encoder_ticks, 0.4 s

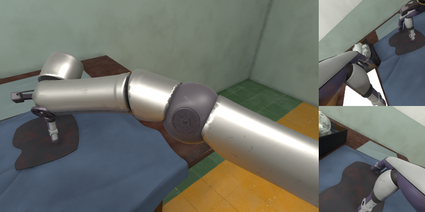R joints -24 77 36 -46 43 59, 774 30 91, 6 16 -98, 98 -20 3, 106, tips 16 -12 136, 28 115 137, 5 116 138, -18 116 134. L joints -1 25 105 -55 21 42, 600 290 183, 0 0 -100, -100 0 0, 106, tips 17 12 136, 28 -115 137, 5 -116 138, -18 -116 134. Camera 202 141 502, 59 -58 -56, -69 -72 3
1773,2927,2458,1525,2540,2724,106,16,-12,136,28,115,137,5,116,138,-18,116,134,2031,2328,3242,1417,2282,2531,106,17,12,136,28,-115,137,5,-116,138,-18,-116,134

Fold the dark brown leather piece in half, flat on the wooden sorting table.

1776,2928,2471,1518,2526,2729,106,16,-12,136,28,115,137,6,116,138,-18,116,134,2031,2328,3242,1417,2282,2531,106,17,12,136,28,-115,137,5,-116,138,-18,-116,134
